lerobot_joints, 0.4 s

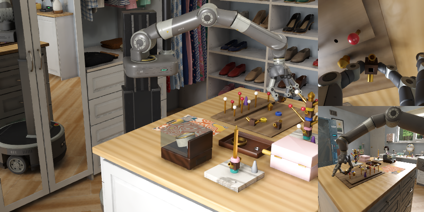R joints -61 61 12 57 -43 68 -38, 403 671 67, 20 3 -98, -13 99 0, 23, tips 0 -24 176, 30 104 172, 0 22 178, -30 103 173. Torso joints 850. Base. Camera 2437 -375 823, -92 18 -34, 19 98 -2
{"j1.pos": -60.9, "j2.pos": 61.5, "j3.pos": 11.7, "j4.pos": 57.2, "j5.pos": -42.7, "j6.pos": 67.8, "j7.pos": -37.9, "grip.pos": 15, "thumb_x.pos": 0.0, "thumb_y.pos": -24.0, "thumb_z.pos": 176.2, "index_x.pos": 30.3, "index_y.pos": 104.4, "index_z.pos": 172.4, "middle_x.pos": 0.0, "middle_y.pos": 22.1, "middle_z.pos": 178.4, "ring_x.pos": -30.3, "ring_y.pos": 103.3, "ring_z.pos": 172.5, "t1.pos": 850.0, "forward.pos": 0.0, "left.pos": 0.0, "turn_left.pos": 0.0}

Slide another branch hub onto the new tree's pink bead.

{"j1.pos": -61.1, "j2.pos": 60.0, "j3.pos": 11.7, "j4.pos": 58.2, "j5.pos": -42.7, "j6.pos": 68.5, "j7.pos": -37.9, "grip.pos": 5, "thumb_x.pos": 0.0, "thumb_y.pos": -14.6, "thumb_z.pos": 173.4, "index_x.pos": 30.3, "index_y.pos": 98.5, "index_z.pos": 175.1, "middle_x.pos": 0.0, "middle_y.pos": 8.1, "middle_z.pos": 173.5, "ring_x.pos": -30.3, "ring_y.pos": 95.2, "ring_z.pos": 175.9, "t1.pos": 850.1, "forward.pos": 0.0, "left.pos": 0.0, "turn_left.pos": 0.0}
